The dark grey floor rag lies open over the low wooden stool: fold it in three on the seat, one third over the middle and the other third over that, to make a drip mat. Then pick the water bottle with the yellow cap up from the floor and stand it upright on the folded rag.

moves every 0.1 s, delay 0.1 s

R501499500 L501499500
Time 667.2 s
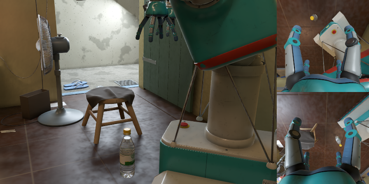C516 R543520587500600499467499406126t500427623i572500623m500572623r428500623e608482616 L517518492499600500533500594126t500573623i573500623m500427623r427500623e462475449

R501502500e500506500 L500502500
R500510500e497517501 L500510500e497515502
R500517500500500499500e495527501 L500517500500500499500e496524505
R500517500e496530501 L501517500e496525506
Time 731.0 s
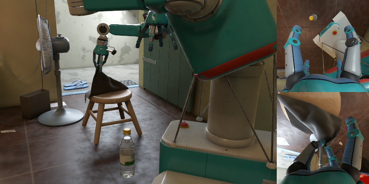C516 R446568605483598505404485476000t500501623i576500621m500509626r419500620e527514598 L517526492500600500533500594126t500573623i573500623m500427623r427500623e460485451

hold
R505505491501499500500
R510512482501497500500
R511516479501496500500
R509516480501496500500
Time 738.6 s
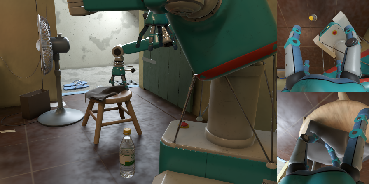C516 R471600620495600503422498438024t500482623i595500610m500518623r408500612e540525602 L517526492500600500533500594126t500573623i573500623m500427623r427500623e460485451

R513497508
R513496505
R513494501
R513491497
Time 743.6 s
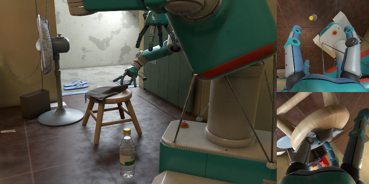C516 R478597622448567447453426452008t500491624i594500610m500512624r408500612e553531603 L517526492500600500533500594126t500573623i573500623m500427623r427500623e460485451

Rt500506499m500494499
Rt500506500m500493501
Rm500492501
Rt500506499m500490500
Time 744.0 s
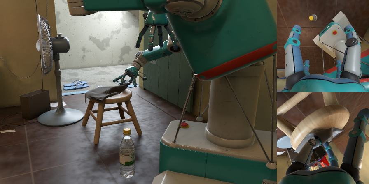C516 R478597622448567447453426452000t500496624i594500610m500508625r408500612e553531603 L517526492500600500533500594126t500573623i573500623m500427623r427500623e460485451

Rt500508496i502500498m500488495
Rt500514492i499500500m500479490r498500499
Rt500519488i497500503m500471483r501500501
Rt500519488i495500504m500470483r504500503
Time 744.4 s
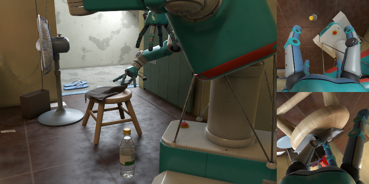C516 R478597622448567447453426452000t500496626i593500611m500506628r407500612e553531603 L517526492500600500533500594126t500573623i573500623m500427623r427500623e460485451

R501499500i495500504r506500504
Ri495500503m500471482r506500504
Rt500521487i496500503r506500504
R500498501i497500502r506500504
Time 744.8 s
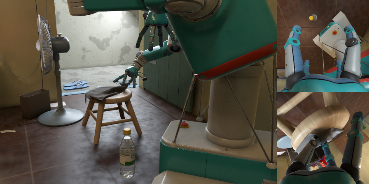C516 R478597622448567447453426452000t500495626i588500616m500504627r413500616e553531603 L517526492500600500533500594126t500573623i573500623m500427623r427500623e460485451

Ri496500503r506500503
R501499501i498500501r505500503
Rr504500502
Rr504500502
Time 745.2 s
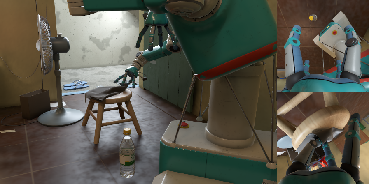C516 R478598622448567447453426452000t500495626i583500619m500505627r420500620e552531603 L517526492500600500533500594126t500573623i573500623m500427623r427500623e460485451

Ri502500498
R501497500
R502494503501502500500r502500501
R504490506501504499500
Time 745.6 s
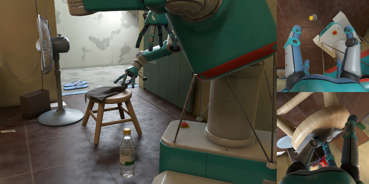C516 R478597622448567447453426452000t500495626i580500621m500505627r423500621e552531603 L517526492500600500533500594126t500573623i573500623m500427623r427500623e460485451

R506488507501505499500
R506487507501505499500
R506487507501504499500r501500500e518494509
R505488506501504499500e515494508
